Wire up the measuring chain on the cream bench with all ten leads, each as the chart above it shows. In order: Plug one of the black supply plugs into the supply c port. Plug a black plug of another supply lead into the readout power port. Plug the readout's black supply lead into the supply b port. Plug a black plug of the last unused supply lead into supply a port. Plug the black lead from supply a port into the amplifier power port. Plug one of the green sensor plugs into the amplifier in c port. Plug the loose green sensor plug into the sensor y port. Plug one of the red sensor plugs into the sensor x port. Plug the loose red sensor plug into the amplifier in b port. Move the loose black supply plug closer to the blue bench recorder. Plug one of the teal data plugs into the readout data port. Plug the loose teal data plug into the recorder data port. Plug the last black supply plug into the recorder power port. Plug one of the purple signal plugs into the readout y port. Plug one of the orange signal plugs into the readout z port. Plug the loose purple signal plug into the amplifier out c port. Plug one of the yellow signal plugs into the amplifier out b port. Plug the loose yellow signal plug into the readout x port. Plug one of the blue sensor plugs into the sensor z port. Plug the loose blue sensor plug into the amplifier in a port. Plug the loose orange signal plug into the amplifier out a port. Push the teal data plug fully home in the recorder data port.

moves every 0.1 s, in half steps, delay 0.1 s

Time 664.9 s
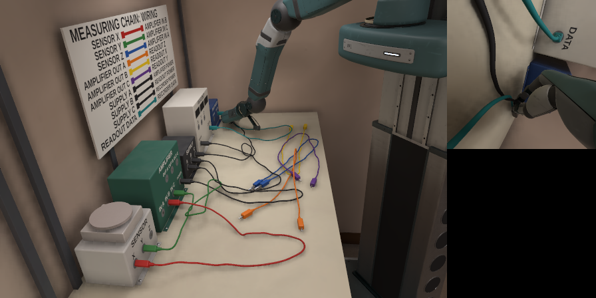C526 R496638599508554584400507505000t514541624i518549625m506544572e545526525

Rt505531485i506469482m500500497
Rt504524490i504476488m500500497
Rt503518493i503482492m500500497
Rt504519493m500500497
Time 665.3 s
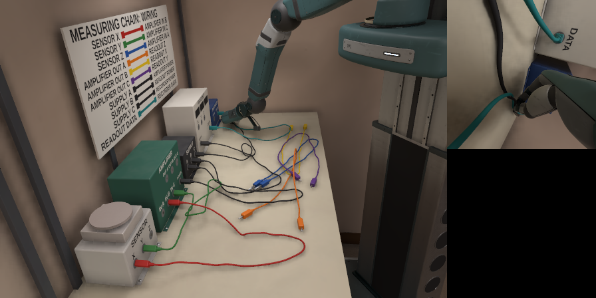C526 R496638599508554584400507505000t513541624i517549625m506544568e545526525

Ri503481491m500500497
Rt506522491i503479489m500500497
Rt506521492i503480490
Rt506510496i501491496m500500502
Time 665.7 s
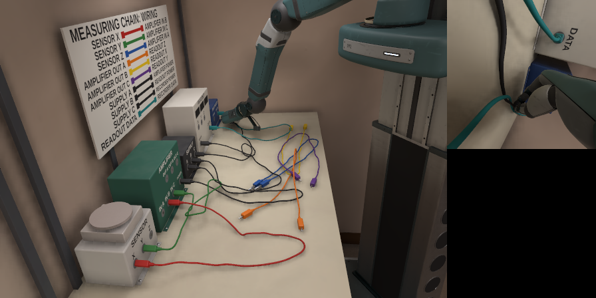C526 R496638599508554584400507505000t510543624i518547624m506544565e545526525

Rt506493500i498510500m500500506
Rt505484501i498516501m500501507
Rt504484501i498517501m500500506
Rt503486501i499512501m500499504
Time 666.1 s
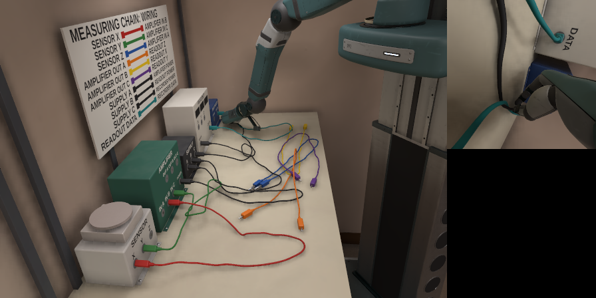C526 R496638599508554584400507505003t514533624i516559625m506544571e545526525

Rt503490500m500500502
Rm500500501
Ri500502500
Rt502498500
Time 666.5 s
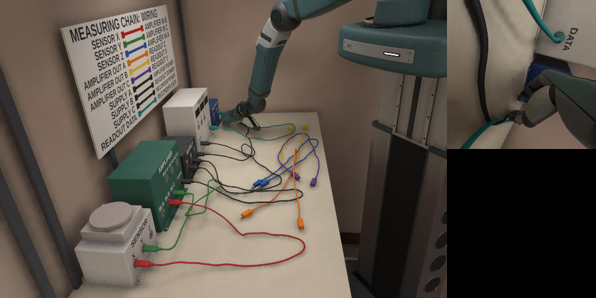C526 R496638599508554584400507505017t515523624i515566625m506544574e545526525

R500498500t501499500
R500494500t501500501i499501500
R500492500t501501501
Rt501502501
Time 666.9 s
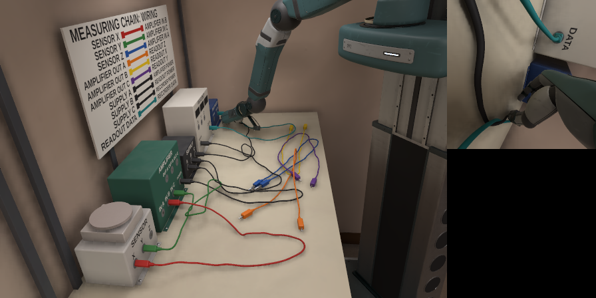C526 R496637599508554584400507505018t516522624i515568625m506544574e545524525

Rt500502500
Rt499503500
hold
hold
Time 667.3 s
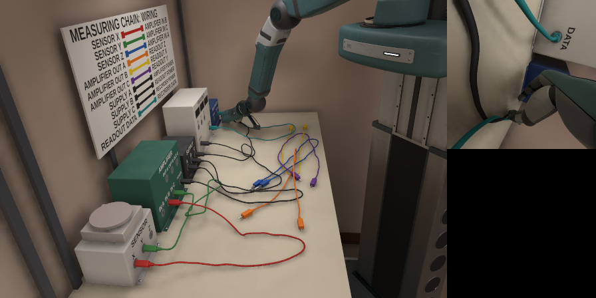C526 R496637599508554584400507505015t516525625i515568625m506544574e545524525

R501490498
R500482496
R500480496
R500480496
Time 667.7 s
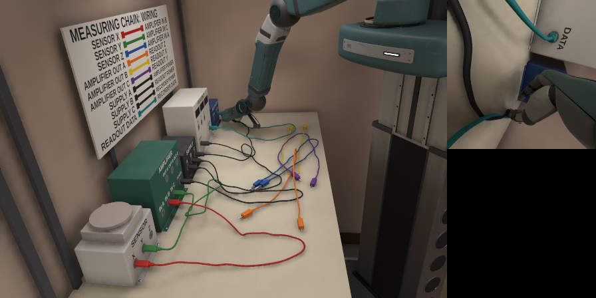C526 R496634599507554584400507505014t515526625i515568625m506544574e544521526

R499478497
R500482496500500500500
R501490498
hold
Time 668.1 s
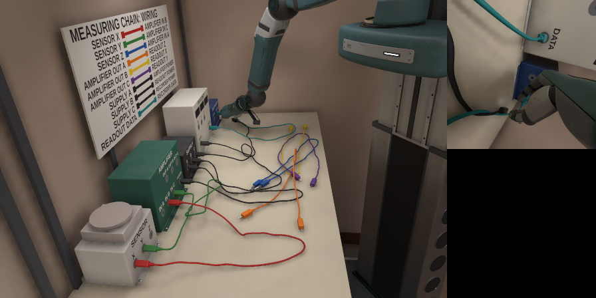C526 R496630598507554584400506504014t515526625i515568625m506544574e544516526

R500500500
hold
Rt500494500i500505500
Ri500506500
hold
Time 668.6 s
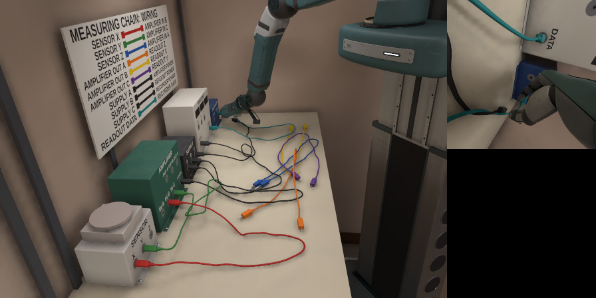C526 R496630598507554584400507504018t515523625i515570625m506544574e544516526

hold
hold
hold
R501500503
R503504510
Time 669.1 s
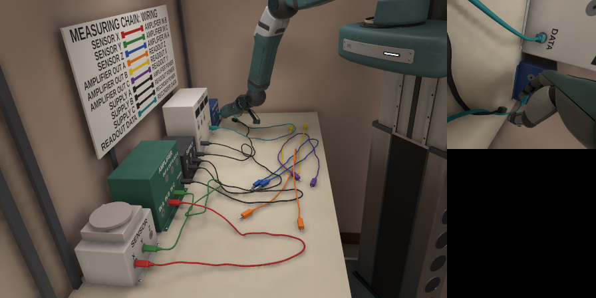C526 R496630598507554584400507504023t515521625i515573625m506544574e544517526

R504510517500502500500
R506516524499504502500
R506518528499504502500
R506520524
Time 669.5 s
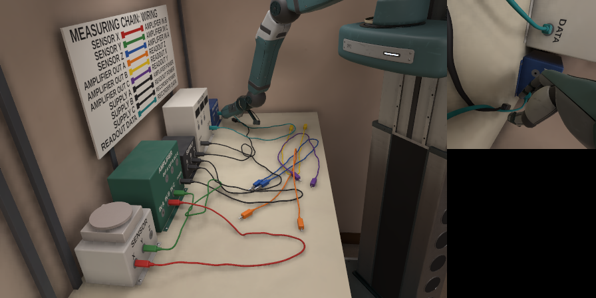C526 R498634603509555583400506507023t515521625i515573625m506544574e546522527

R504520519502502501500
R501518513
R502514507
R501508503
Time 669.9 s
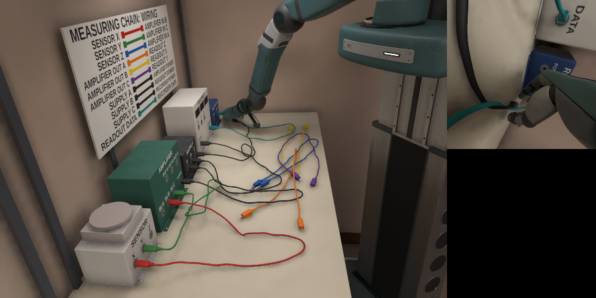C526 R498637606510554584401506508023t515520625i515573625m506544574e548528526

R500502500
hold
Rt500508500i500494500
Rt500514500i501488500
Rt500514500i501488500
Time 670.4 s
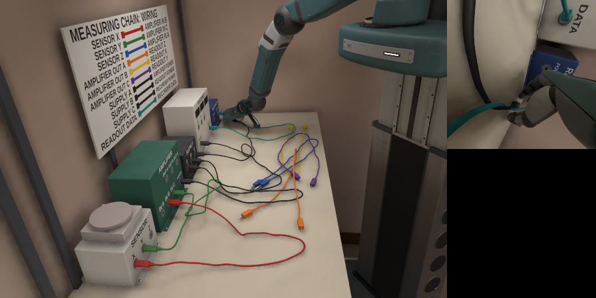C526 R498638606510554584401506508017t515525625i515570626m506544574e548529526

Rt500502499i500495500
Rt500506498i500494498m500500499
Rt501512496i501488496m500500497
Rt502518494i503484494
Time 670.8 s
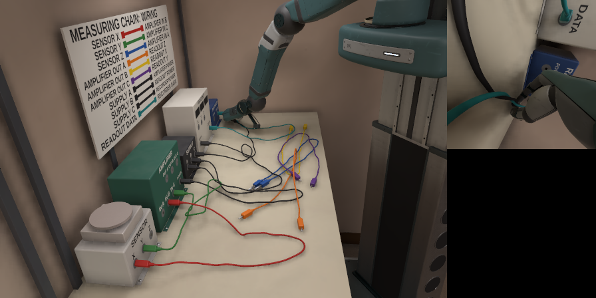C526 R498638606510554584401506508004t515533624i516561625m506544573e548529526

Rm500500497
Ri503485495m500500497
Rm500500497
Ri502485494m500500497
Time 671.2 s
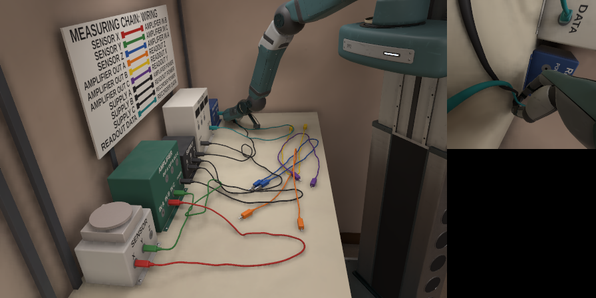C526 R498638606510554584401506508001t515536623i517560625m506544569e548529526

R502500501m500500497
R510500502498502499500
R522496504500504500500m500500497
R537496503500506500500
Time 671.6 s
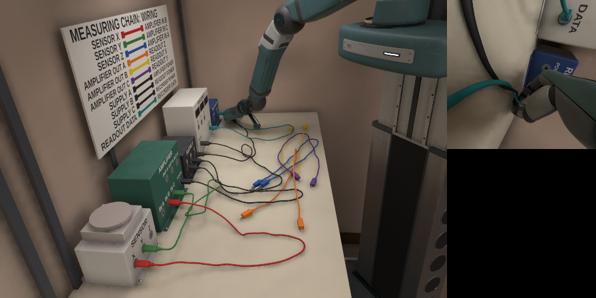C526 R500638606511554583401506509001t516536623i517560625m506544566e549527527

R548498503500506500500
R554498504500508500500m500501498
R558500505500508500500
R555502502500508500500
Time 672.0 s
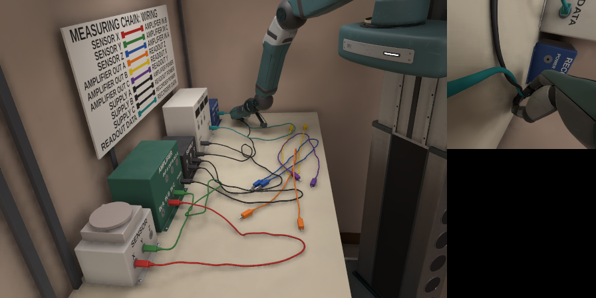C526 R508637607514554583401506513001t516536623i517560625m506544564e551524529

R551502502500508500500
R539504500
R526506499500504500500
R516504497
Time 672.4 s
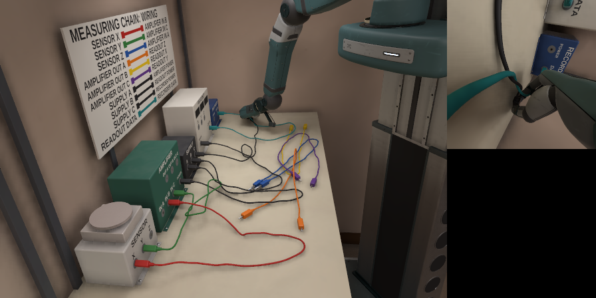C526 R519637607519554582402506519001t516537623i517561625m507545563e555523532

hold
hold
hold
R500500500
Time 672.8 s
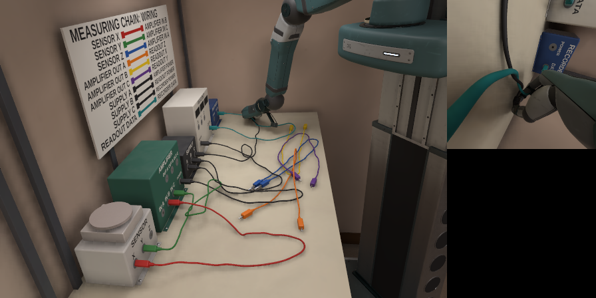C526 R521638608520554582402506520001t516537623i517561625m507545563e555522532

hold
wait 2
Rt501514495
Rt501510497i501488496m500499501
Rt500499500i499498499m500499505
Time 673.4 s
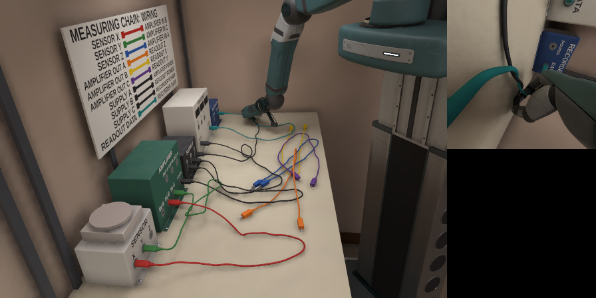C526 R521637608520554582402506520001t516537623i517561625m507545564e555522532

Rt499488501i498508500m500498508
Rt500485501i499509500m500499509
Rt500487501i499509500m499500507
Rt500494501i499506501m499501505
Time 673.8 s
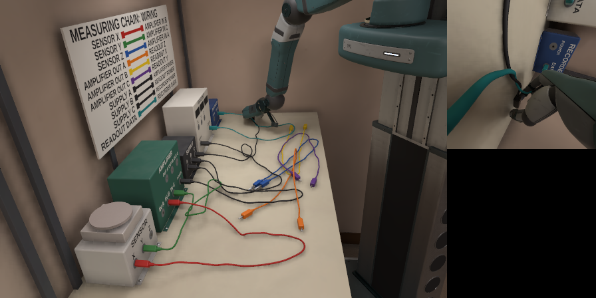C526 R521638608520554582402506520018t515524624i516570625m507543573e555522532

R496498499i499504500m499501503
Ri499503500
R499496491t500501500i499501500
R500494478500498500500
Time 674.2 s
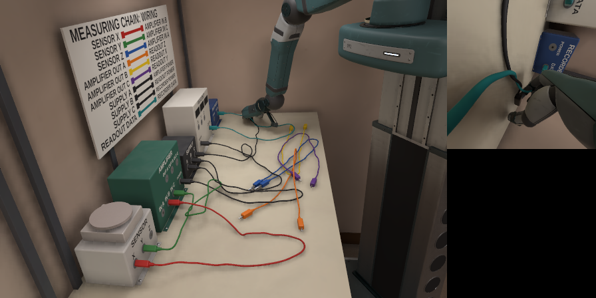C526 R521637607519554582402506519022t515522625i515574625m506544576e555522532

R499490468496498500500i499499500
R500484460490502505500
R501482453483506511500i499498500m500500499
R502480449475510514500i499497500
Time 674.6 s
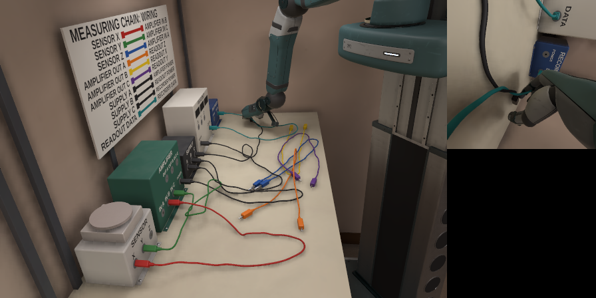C526 R520634598518560578402503520022t515522625i515575626m506544576e552514532

R505478453468516516500
R507476458464522516500i500495500m500499499
R508472467461526519500i500494499m500499498
R507468475459532519500i500495499m500499499
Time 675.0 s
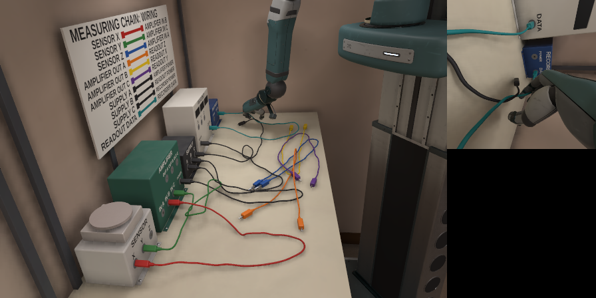C526 R522630589520580556407498536020t515522625i515572626m506544575e551501532

R508468486459536519500
R507468494461538519500
R507464505467540520500
R509462516471544521500
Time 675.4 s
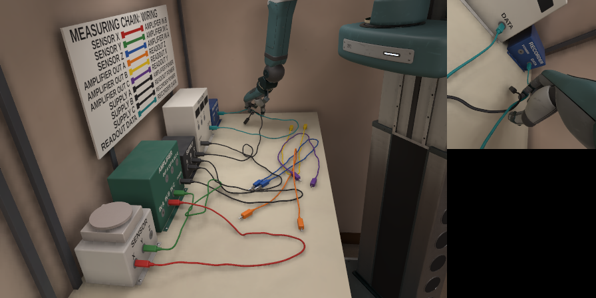C526 R523623586518595525421499561019t515522625i515570625m506543574e554489532

R508462524473546522500
R507460526473546520500
R509462523478542519500i499500500
R508468518481536516500i500499500
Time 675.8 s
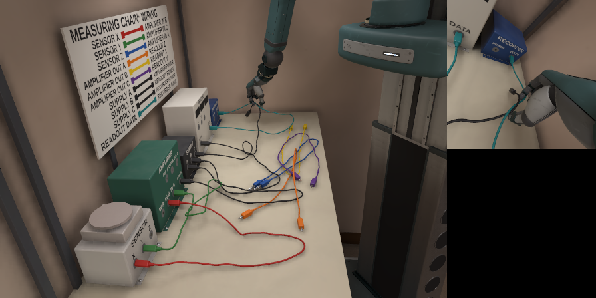C526 R524615590507600501446503584019t515522625i515571625m506543574e557483533

R506480513488524510500i500499500
Ri500499500
hold
R502498501
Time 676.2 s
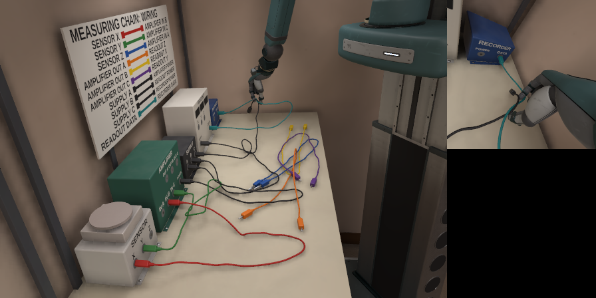C526 R524613591502600495455505589020t515522625i515572626m506543574e558481533

hold
hold
hold
hold
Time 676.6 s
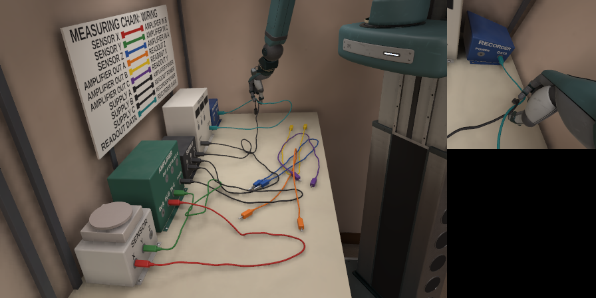C526 R524613592502600495455505589020t515522625i515572626m506543574e558481533

hold
hold
Ri499498500
hold
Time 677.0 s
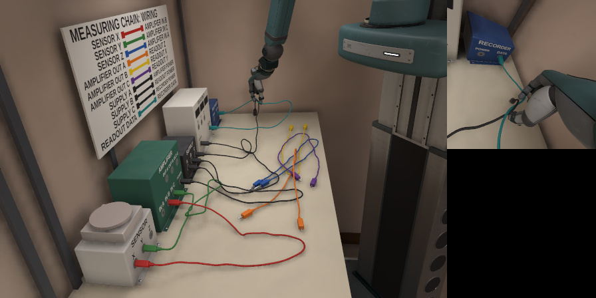C526 R524613592502600495455505589020t515523625i515571626m506543574e558481533

hold
Ri500498499
hold
hold
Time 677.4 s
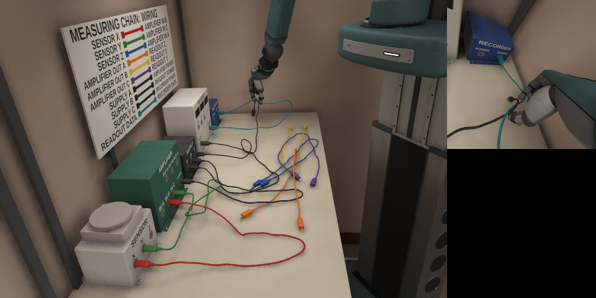C526 R524613592502600495455505589019t515522625i515571625m506543574e558481533

hold
hold
hold
Ri499500500
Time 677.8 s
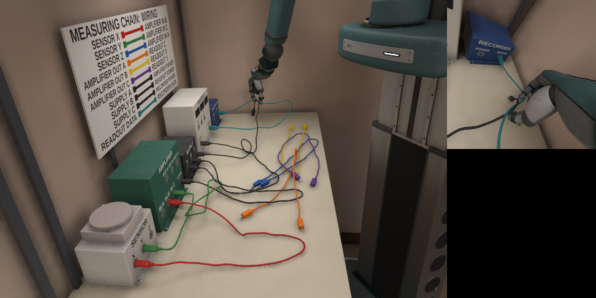C526 R524613592502600495455505589019t515522625i515570625m506543574e559481533

Ri499500500
Ri499500500
Ri500499500
Ri500499500
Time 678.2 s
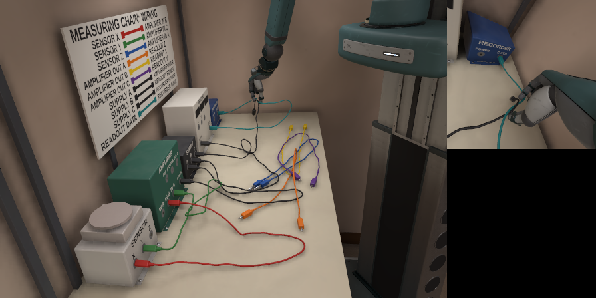C526 R524613592502600495455505589020t515523625i515571625m506543574e558481533

hold
hold
Ri501500500
hold
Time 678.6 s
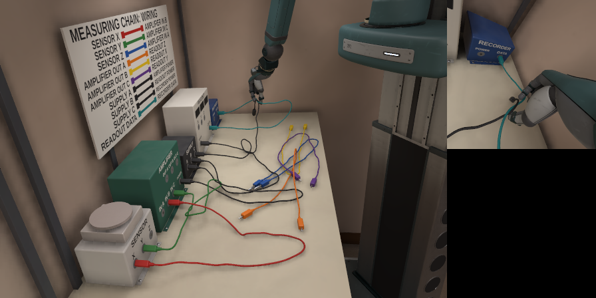C526 R524613592502600495455505589020t515523625i515571625m506543574e559481533

hold
Ri499500500
hold
hold
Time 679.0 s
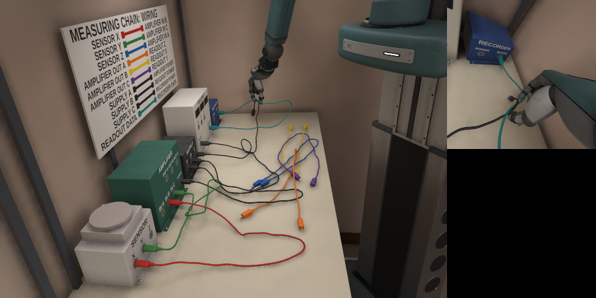C526 R524613592502600495455505589020t515523625i515572626m506543574e559481533

hold
hold
hold
Ri499499500
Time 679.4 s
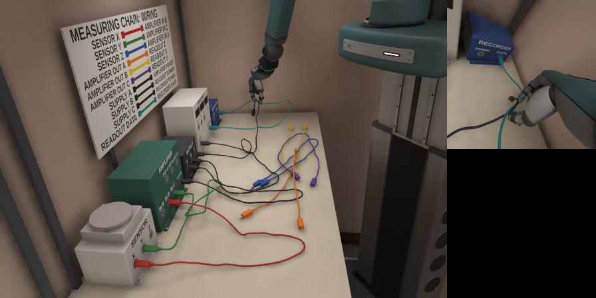C526 R524613592502600495455505589020t515523625i515572626m506543574e559481533

R506500500
R518502503500504500500
R530506505500506500500i500498499
R539510504500506500500
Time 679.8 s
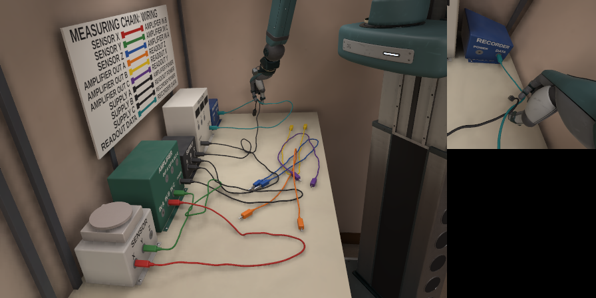C526 R527613592502600495457505590021t515523625i515574626m506543574e560481534

R540514500502506501500
R538518495502506501500i499494499
R530524490503508503500t500506499i499493499
R515530482503512510500t501513498i500487498m500500498
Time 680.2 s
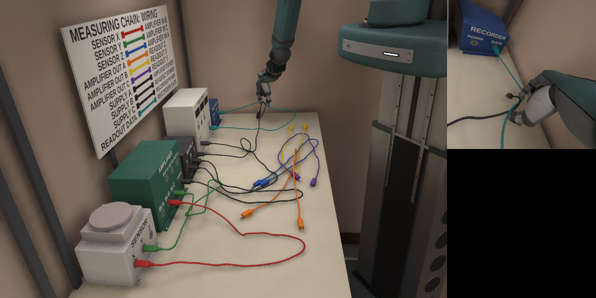C526 R533618591501600497460503592021t515524625i516576626m506543574e562484535

R503532475501518515500t502518495i501481496m500500497
R495532474500526523500t501515496m500500497
R488530474498534529500t500507498i500492498m500500497
R485528473496536533500t500500501i500499500m500500497
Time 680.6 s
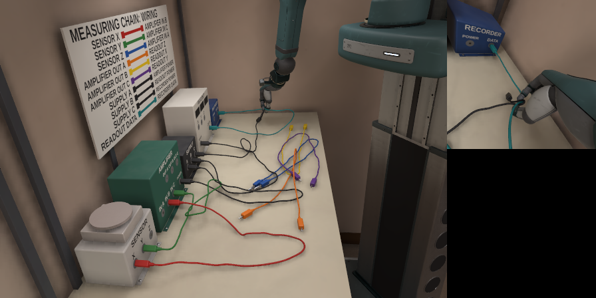C526 R531624586484599497478499597000t516537621i517563623m506543570e561489536

R486522475496534533500t500497502i500501501m500500497
R488520481496528528500i499502501m500500497
R490514486497518520500t500499501
R495506492499508508500m500501499
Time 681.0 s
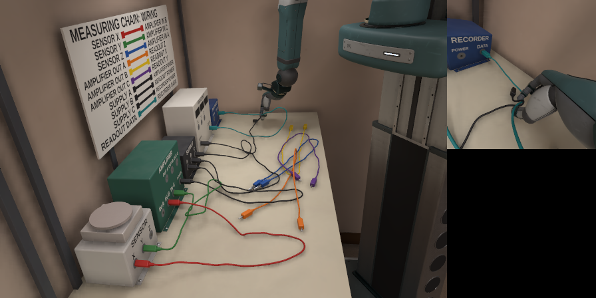C526 R528628582464593500499499600006t515533624i516565625m506543567e559495536

R499500497499502502500m500501501
R502500501m500500503
Rt500499500i500500501
Rm500500503
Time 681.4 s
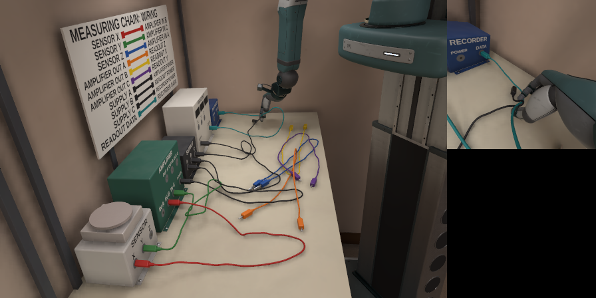C526 R528629582464593500500500600007t515533624i515566625m506543569e559495536

Rm500500503
Rt501501500
hold
Rt500501500m500500501
R500500500501498498500t500501500
R496500499503490493500
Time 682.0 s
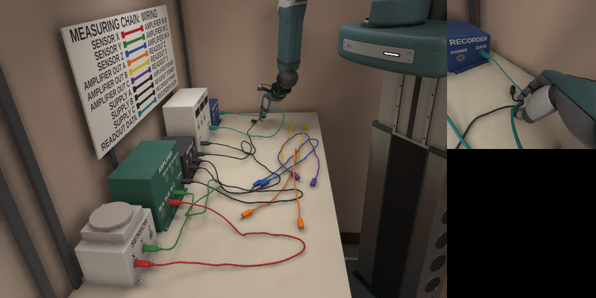C526 R528629582464593500499500600008t515532624i516567626m506543572e559495536

R491500495506480485500
R488500493509468478500
R484500492513460473500
R483500489514456469500m500500501
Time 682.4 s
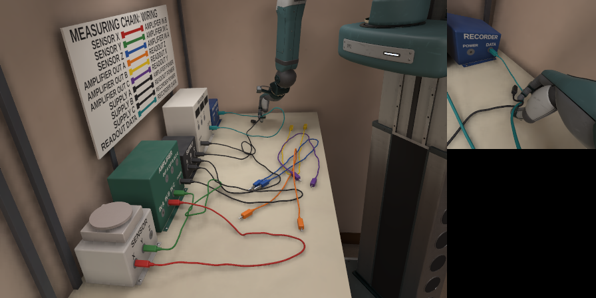C526 R526629581477597500481496598008t515532624i516567626m506543572e557494535

R483502489515454467500
R481502488517452468500
R482502487516452470500
R482502485516454470500
